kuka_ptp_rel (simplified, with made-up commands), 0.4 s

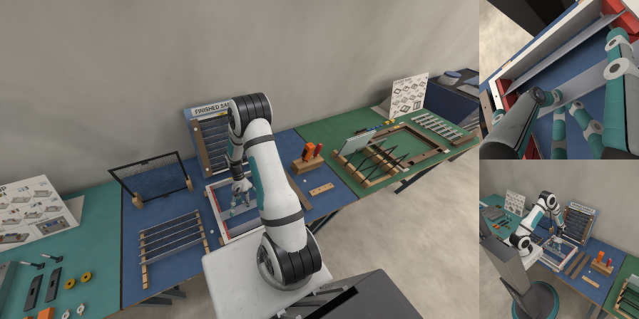R joints 5 50 111 -6 56 0, 372 -45 76, -60 -3 -80, 80 0 -60, 0, tips 0 -5 145, 96 -31 142, 6 8 148, -5 7 147, -94 -31 144. Torso joints 830. Base. Camera 14 156 922, 59 -26 -77, -40 -92 0

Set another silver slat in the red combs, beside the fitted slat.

PTP_REL {A1 0.22, A2 0.29, A3 0.02, A4 0.02, A5 -0.15, A6 -0.31}
GRIP(9.3)
SET_thumb({thumb_x 1.0, thumb_y 0.3, thumb_z -0.3})
SET_middle({middle_x 0.0, middle_y 0.1, middle_z 1.0})
SET_ring({ring_x 0.2, ring_y 0.1, ring_z -1.0})
